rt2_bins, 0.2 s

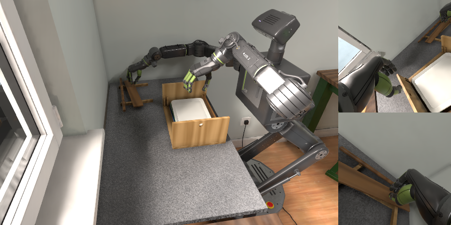R 623 -457 68, 27 0 -96, 96 0 27, 3, tips 15 32 124, 21 50 126, 4 51 125, -13 51 122, -27 53 109. L 396 61 286, 9 -1 -100, -97 22 -9, 44, tips 15 -17 124, 21 -76 125, 4 -76 125, -12 -76 122, -27 -79 109. Base. Camera 691 840 763, -18 -79 -59, -97 23 -1

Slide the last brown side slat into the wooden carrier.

0 128 128 128 128 128 128 255 128 132 128 128 128 128 128 128 128 128 128 128 128 128 128 128 128 128 128 128 128 138 128 128 128 128 128 128 128 128 128 128 128 128 128 128 128 128 128 128
